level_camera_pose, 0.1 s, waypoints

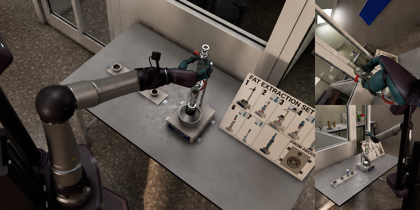R 187 872 781, 61 11 78, 79 0 -62, 31, tips 16 26 123, 24 72 125, 6 72 124, -10 42 56, -22 42 51. Camera 1313, 3 83 56, 100 -3 0
R547718445561511578579500438031t500500500i500500500m500500500r500500500l500500500

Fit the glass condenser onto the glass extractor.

R547719446561511579579500439017t504531488i498483496m500486495l501499501
